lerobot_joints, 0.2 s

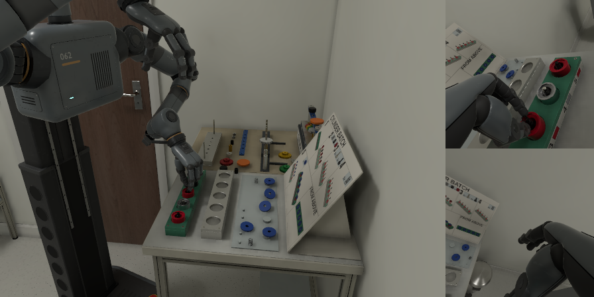R joints 83 65 -40 114 -103 102 -118, 468 -84 489, 0 0 -100, 100 0 0, 96, tips 17 -13 122, 29 106 123, 6 107 125, -18 107 121. L joints 16 63 -75 132 -13 -60 82, 379 105 65, 6 -3 -100, -97 25 -7, 2, tips 16 -33 124, 25 -59 125, 6 -44 69, -13 -41 61. Torso joints 790. Base. Camera 907 -680 645, -41 80 -43, 89 46 0
{"right_j1.pos": 83.2, "right_j2.pos": 65.2, "right_j3.pos": -39.8, "right_j4.pos": 114.1, "right_j5.pos": -103.0, "right_j6.pos": 101.9, "right_j7.pos": -118.1, "right_grip.pos": 100, "right_thumb_x.pos": 16.8, "right_thumb_y.pos": -12.7, "right_thumb_z.pos": 121.9, "right_index_x.pos": 29.1, "right_index_y.pos": 106.0, "right_index_z.pos": 123.5, "right_middle_x.pos": 5.6, "right_middle_y.pos": 107.0, "right_middle_z.pos": 124.6, "right_ring_x.pos": -18.0, "right_ring_y.pos": 106.8, "right_ring_z.pos": 121.1, "left_j1.pos": 15.8, "left_j2.pos": 63.3, "left_j3.pos": -75.3, "left_j4.pos": 132.1, "left_j5.pos": -13.0, "left_j6.pos": -59.8, "left_j7.pos": 81.7, "left_grip.pos": 2, "left_thumb_x.pos": 16.1, "left_thumb_y.pos": -33.3, "left_thumb_z.pos": 123.9, "left_index_x.pos": 24.6, "left_index_y.pos": -59.4, "left_index_z.pos": 125.4, "left_middle_x.pos": 5.6, "left_middle_y.pos": -43.6, "left_middle_z.pos": 68.7, "left_ring_x.pos": -13.3, "left_ring_y.pos": -41.3, "left_ring_z.pos": 60.9, "t1.pos": 790.0, "forward.pos": 0.0, "left.pos": 0.0, "turn_left.pos": 0.0}

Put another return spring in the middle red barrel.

{"right_j1.pos": 83.2, "right_j2.pos": 65.2, "right_j3.pos": -39.8, "right_j4.pos": 114.1, "right_j5.pos": -103.0, "right_j6.pos": 101.9, "right_j7.pos": -118.1, "right_grip.pos": 100, "right_thumb_x.pos": 16.8, "right_thumb_y.pos": -12.7, "right_thumb_z.pos": 121.9, "right_index_x.pos": 29.1, "right_index_y.pos": 105.9, "right_index_z.pos": 123.5, "right_middle_x.pos": 5.6, "right_middle_y.pos": 107.0, "right_middle_z.pos": 124.6, "right_ring_x.pos": -18.0, "right_ring_y.pos": 106.8, "right_ring_z.pos": 121.1, "left_j1.pos": 16.2, "left_j2.pos": 64.3, "left_j3.pos": -74.6, "left_j4.pos": 133.9, "left_j5.pos": -11.8, "left_j6.pos": -60.5, "left_j7.pos": 81.1, "left_grip.pos": 5, "left_thumb_x.pos": 16.1, "left_thumb_y.pos": -30.3, "left_thumb_z.pos": 123.9, "left_index_x.pos": 24.6, "left_index_y.pos": -62.4, "left_index_z.pos": 125.5, "left_middle_x.pos": 5.6, "left_middle_y.pos": -43.6, "left_middle_z.pos": 68.6, "left_ring_x.pos": -13.2, "left_ring_y.pos": -41.3, "left_ring_z.pos": 60.8, "t1.pos": 790.0, "forward.pos": -0.2, "left.pos": 0.0, "turn_left.pos": 0.0}
